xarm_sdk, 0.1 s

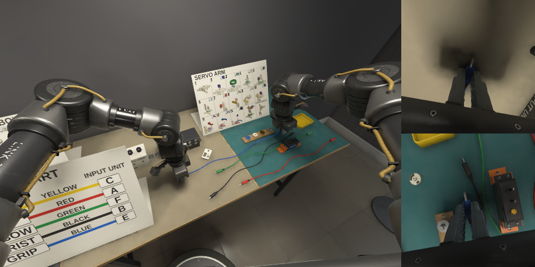R 640 -445 57, 13 -38 -91, -94 -34 1, 11. L 458 49 13, 2 -6 -100, 95 31 0, 10. Base. Camera 129 -6 629, 67 -5 -74, -7 -100 0
right.set_servo_cartesian([639.7, -444.8, 57.2, 179.5, -24.0, -69.9])
right.set_gripper_position(82)
left.set_servo_cartesian([458.4, 49.3, 12.6, -179.9, 3.5, 108.2])
left.set_gripper_position(81)
base.move(0.0, 0.0, 0.0)

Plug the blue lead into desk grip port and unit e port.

right.set_servo_cartesian([639.0, -442.9, 65.9, 179.5, -24.0, -69.9])
right.set_gripper_position(0)
left.set_servo_cartesian([458.4, 48.3, 24.4, -180.2, 4.1, 107.7])
left.set_gripper_position(4)
